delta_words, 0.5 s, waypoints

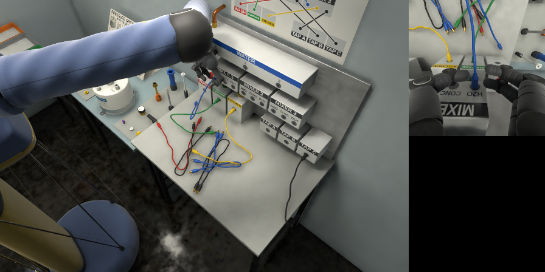R -28 931 1013, 8 99 8, -70 0 71, 27, tips 0 -25 159, 15 24 160, -15 24 160. Base. Camera 1961, -5 80 60, 100 6 0

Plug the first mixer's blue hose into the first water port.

R left 54 up 30 away 9 ccw 6 close 1t500499500i500500500m500501500 B500500500
